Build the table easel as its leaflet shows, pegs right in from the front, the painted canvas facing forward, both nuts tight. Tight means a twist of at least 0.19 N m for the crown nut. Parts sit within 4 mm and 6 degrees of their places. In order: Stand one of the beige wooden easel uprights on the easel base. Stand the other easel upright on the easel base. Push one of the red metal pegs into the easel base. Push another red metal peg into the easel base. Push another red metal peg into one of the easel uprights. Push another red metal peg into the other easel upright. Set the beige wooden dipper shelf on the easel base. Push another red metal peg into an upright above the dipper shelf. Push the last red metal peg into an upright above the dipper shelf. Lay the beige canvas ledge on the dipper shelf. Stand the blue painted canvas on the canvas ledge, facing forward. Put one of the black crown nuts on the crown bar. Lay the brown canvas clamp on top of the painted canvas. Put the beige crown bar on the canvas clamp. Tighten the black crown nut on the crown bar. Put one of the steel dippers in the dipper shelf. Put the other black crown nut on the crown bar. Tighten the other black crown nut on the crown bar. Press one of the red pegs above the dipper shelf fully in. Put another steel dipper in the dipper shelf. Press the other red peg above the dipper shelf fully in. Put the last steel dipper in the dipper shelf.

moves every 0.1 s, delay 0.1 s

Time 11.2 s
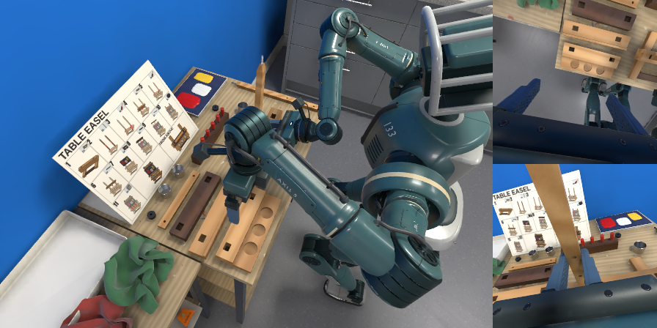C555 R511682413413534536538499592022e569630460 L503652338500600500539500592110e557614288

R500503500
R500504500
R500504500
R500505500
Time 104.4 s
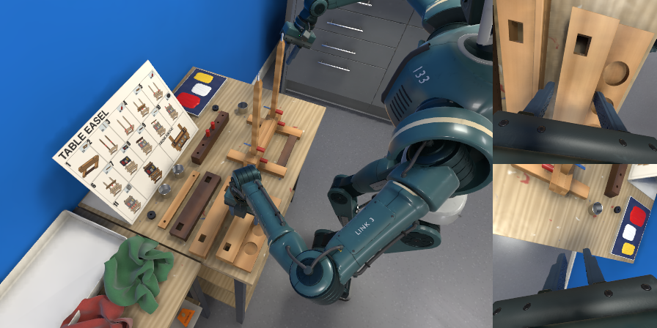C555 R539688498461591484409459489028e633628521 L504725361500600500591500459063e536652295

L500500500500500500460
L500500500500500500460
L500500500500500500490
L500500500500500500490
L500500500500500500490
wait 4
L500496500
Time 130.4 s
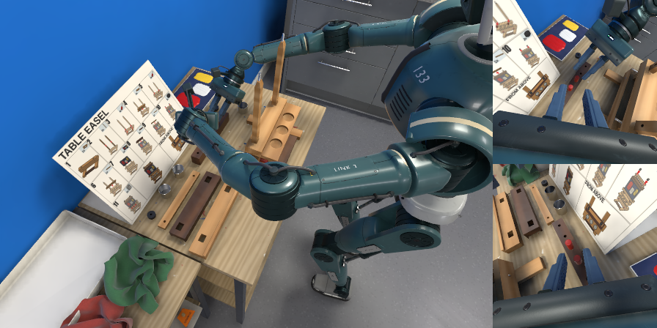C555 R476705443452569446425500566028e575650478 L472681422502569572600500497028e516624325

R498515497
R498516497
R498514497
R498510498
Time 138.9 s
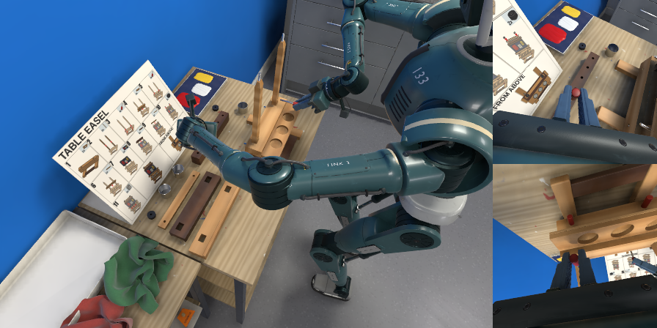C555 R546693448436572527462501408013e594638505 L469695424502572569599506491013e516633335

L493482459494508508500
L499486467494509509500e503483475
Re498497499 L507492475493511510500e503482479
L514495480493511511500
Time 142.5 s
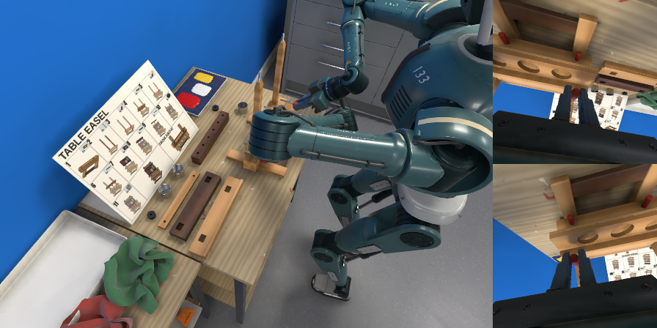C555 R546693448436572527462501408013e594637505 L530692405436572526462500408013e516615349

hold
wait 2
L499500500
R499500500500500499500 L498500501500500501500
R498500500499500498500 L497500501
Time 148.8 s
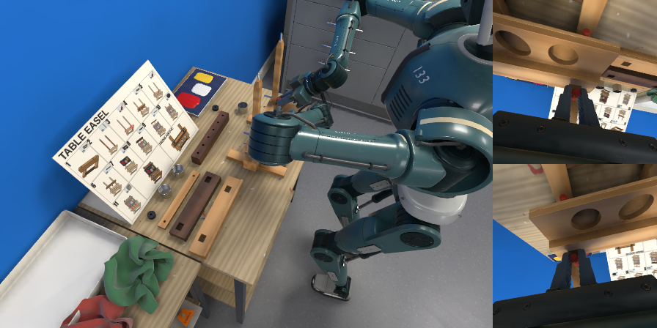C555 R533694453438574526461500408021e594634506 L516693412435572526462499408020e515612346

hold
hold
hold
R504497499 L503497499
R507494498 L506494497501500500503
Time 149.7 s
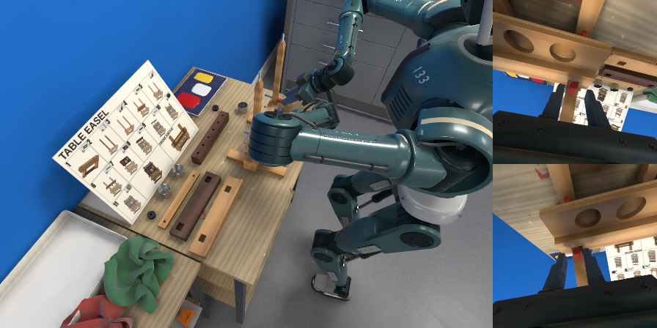C555 R538690453438574526462500408028e596632508 L520689409435572526463500407035e515610344

R517497536 L496494475503487493500
R516500543 L493496472503485492504
R514503547 L492498471503485492500
R512504548 L491497473503485492503
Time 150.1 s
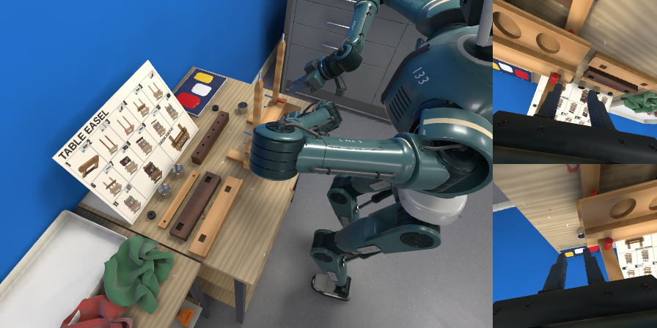C555 R545688467438574526461500408028e614628517 L519686399439577518481507402043e516608334

R510507548 L491497473503485491500
R507510548 L491497472503484491500
R505510546 L490499475503484492500
R504509541e528494500 L489502479503485492504
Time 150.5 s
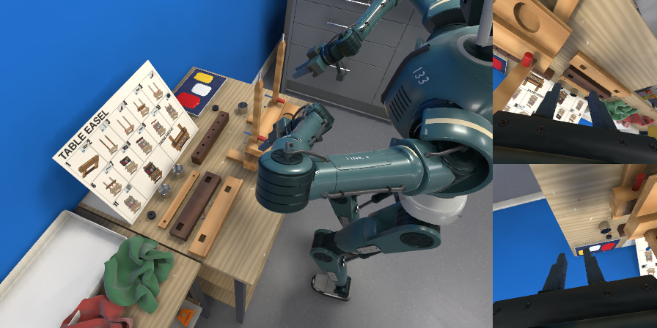C555 R549691488438574526462500408028e636626521 L515685387446584508505513401046e518608319

R502507530e517496499 L487505484503485492500
R501505519e509498499 L486508488503485492500
R501503509 L486510490503485492500
L487510491504484492505
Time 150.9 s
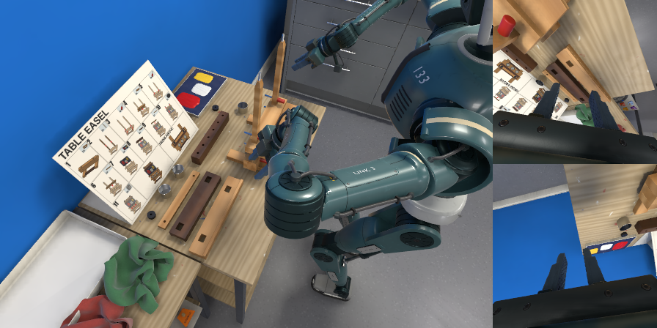C555 R550694502438574526462500408028e645624521 L510687379456590501529516406050e521609310

L487509491504484492500
R500500500 L486508492503485492500
L485508492503485492500
L485508492503485492504
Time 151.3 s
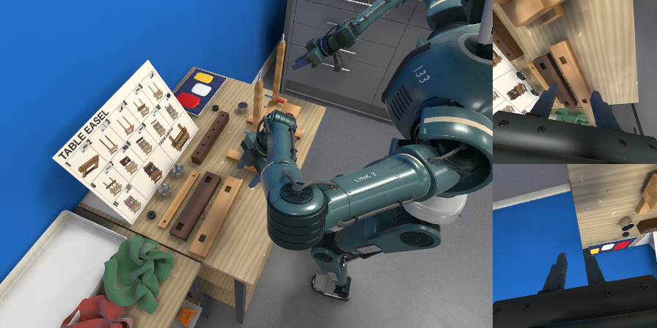C555 R551695502438574526461500408028e645624521 L504691375467594497552515416055e522611307

L486508492503485492500
L487508492504485492500
L488508492504485492500
L487508492503485492504
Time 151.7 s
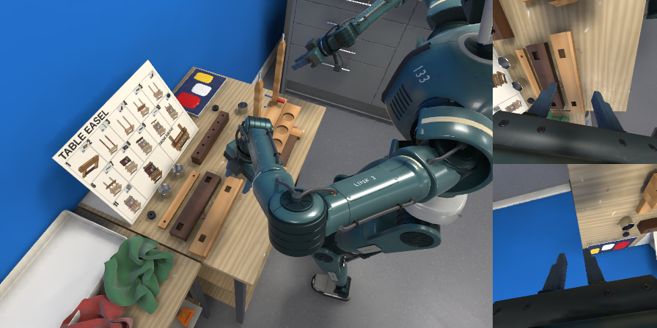C555 R551695503438574526461500408028e645624521 L497694372480598496572511431059e522614305

L486508493503485492500
L486508493503485492500
L487510494503486493500e499503502
L488512495503489494500
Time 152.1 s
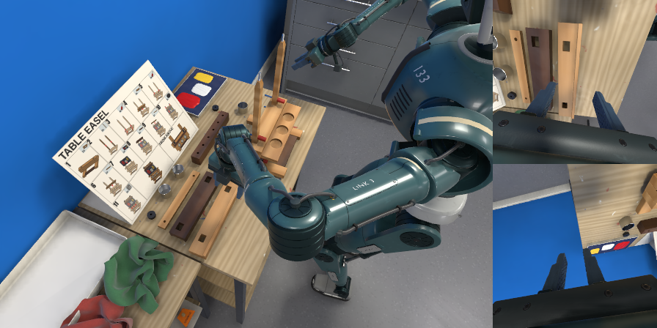C555 R551695502438574526461500408028e645624521 L491698369493600498586505450063e522616305

L490515498502492496500
L492519499
L494523501500498500500
L495524503
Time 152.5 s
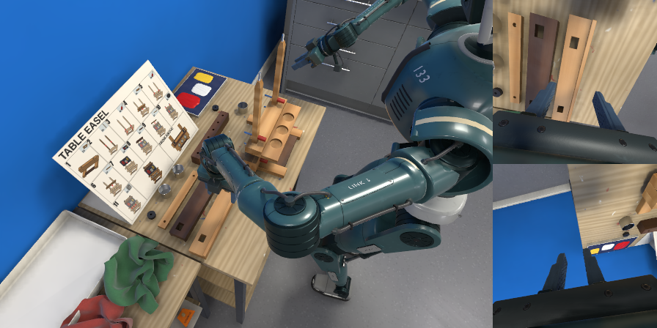C555 R551695502438574526461501408028e645624521 L486706367500600500592500461063e521621308

L496523503500500500500
L496521502
L497516501
L498510500
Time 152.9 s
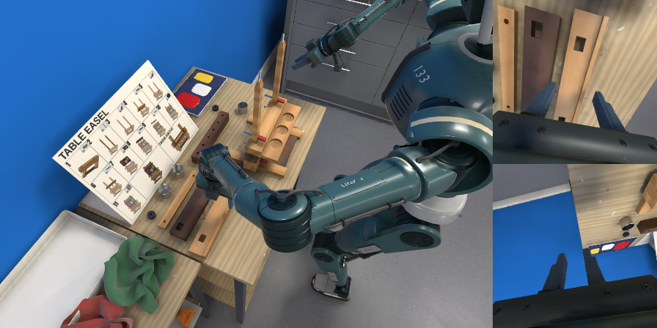C555 R551695502438574526461501408028e645624521 L485715368500600500592500462063e520625312

L499505500
hold
hold
hold
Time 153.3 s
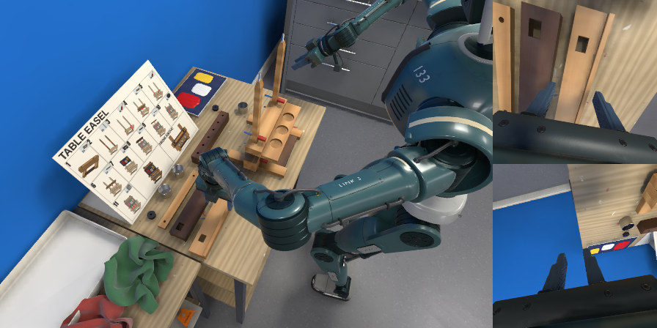C555 R551695502438574526461500408028e645624521 L484717369500600500592500462063e519626313

L500502499
L500504499
L501509499
L501512499e499503503
L501513499e498503505
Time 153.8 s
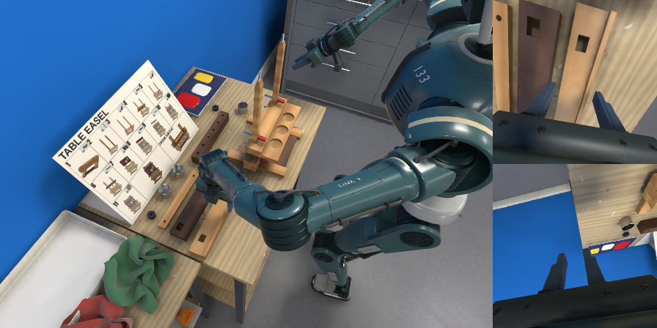C555 R551695502438574526461500408028e645624521 L485719368500600500592500462063e520627313

L500512501
L500511501
L500510500
L500507500
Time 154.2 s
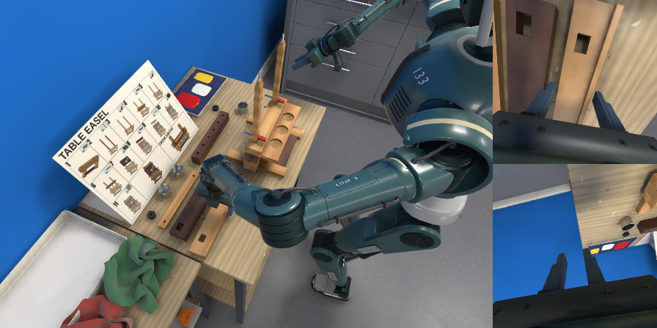C555 R551695502438574526461500408028e646625521 L485725368500600500592500462063e519630315

hold
L500501500
L500500500500500500460
L500500500500500500460
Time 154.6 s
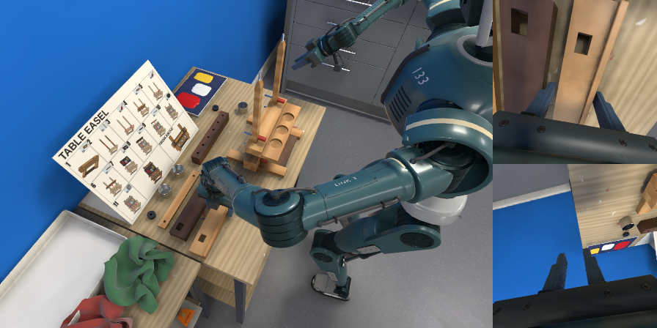C555 R551695502438574526461500408028e646625521 L485727368500600500592500462063e519630315

L500500500500500500460
L500500500500500500490
L500500500500500500490
L500500500500500500490
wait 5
L500496500
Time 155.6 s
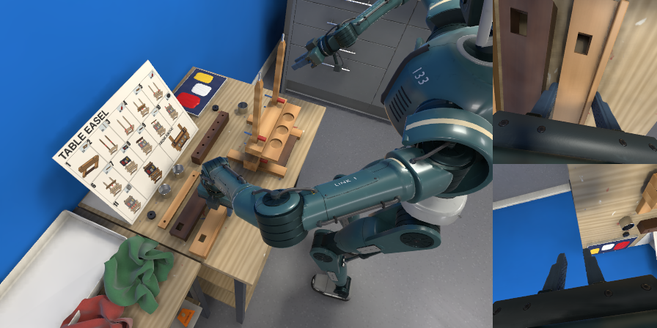C555 R551695502438574526461500408028e646625521 L485727368500600500592500462054e519630315

L500492500
L500484500
L501477501
L502468503
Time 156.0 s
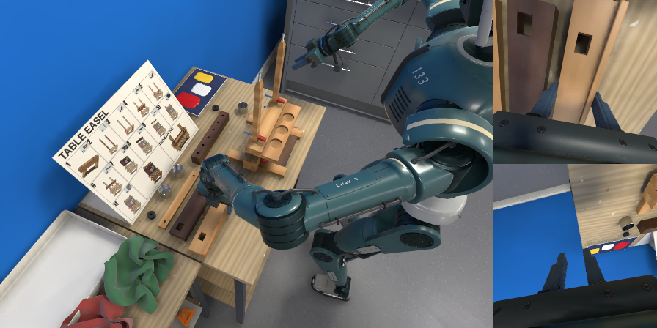C555 R551695502438574526461500408028e646625521 L485722368500600500592500462054e519629314

L504463504
L506459504e502479491
L508457504e503477492
L509455503
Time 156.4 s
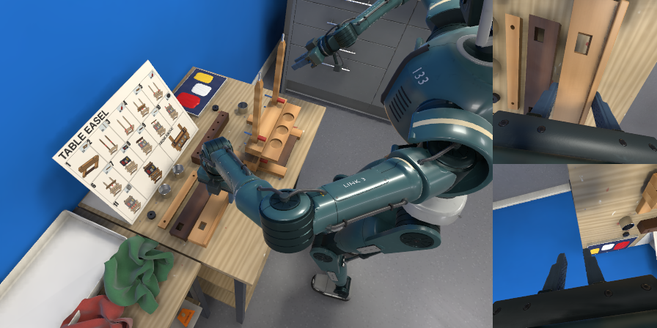C555 R551695502438574526461501408028e646625521 L487706370500600500592500462054e520621310

L509454504
L508454504
L507455505
L507455504e504481496
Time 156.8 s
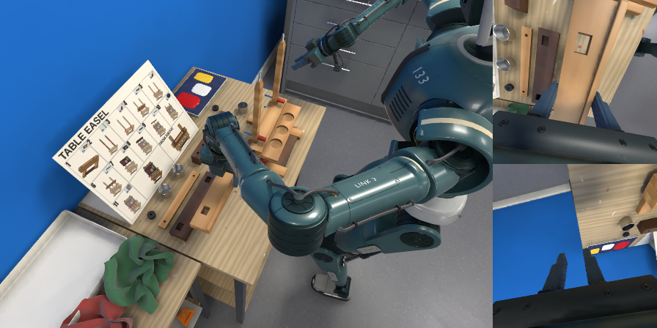C555 R551695502438574526461500408028e645624521 L491684372500600500592500462054e523612305

L507454504e504480498
L507454505e504481499
L507454505e504483500
L506454505e504483502
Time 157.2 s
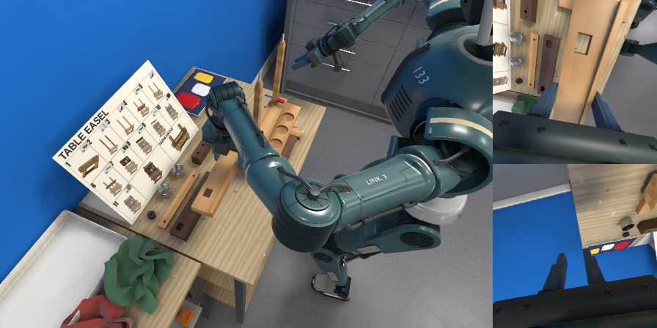C555 R551695502438574526461501408028e645624521 L494666373500600500592500462054e524605304

Re499498500 L506455504e503483503
L506455504e503483503
L506455504e504482504
L506455504e504483506
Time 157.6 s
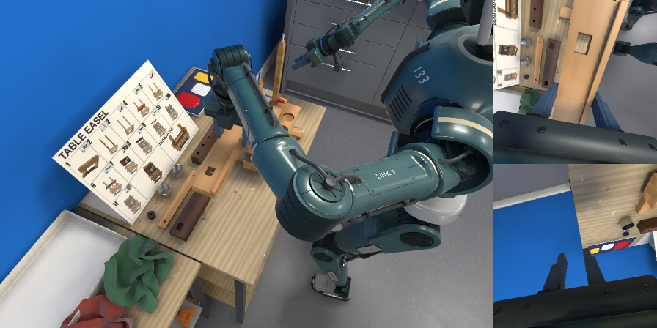C555 R551695502438574526461501408028e645624521 L497644375500600500592500462054e526596306

L506455505e503482508
L507460510e502482512
L509466517
L512475526
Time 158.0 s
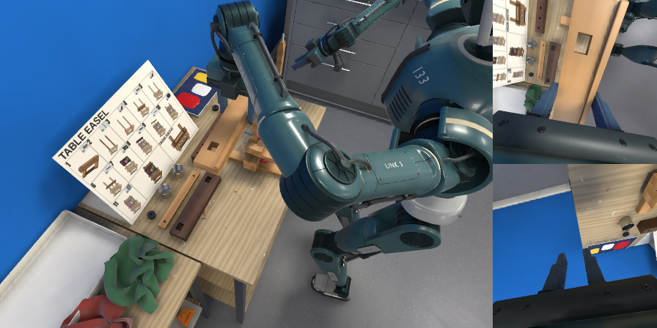C555 R551695502438574526461501408028e645624521 L500627379500600500592500462054e527589311

L514484534
L516492539
L517497541e498488532
L518499541e499489533
